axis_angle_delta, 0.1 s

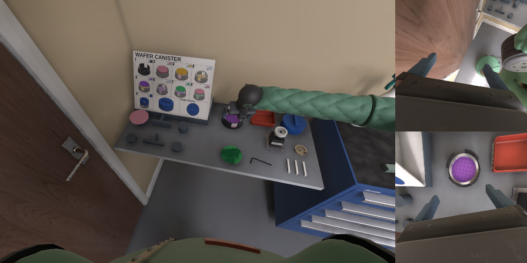R 708 -208 976, 39 3 -92, -1 -100 -4, 110. L -9 452 1543, 47 19 -86, 0 -98 -22, 110. Base. Head -2 52. Camera 135 -5 1594, 62 -2 -79, -3 -100 0

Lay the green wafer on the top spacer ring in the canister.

right position: -5.2 0.9 -0.2; rotation: 0.19 -0.98 0.03 1.8; gripper: 11.0
left position: 0.0 0.0 0.0
base: 0.0 0.0 0.0
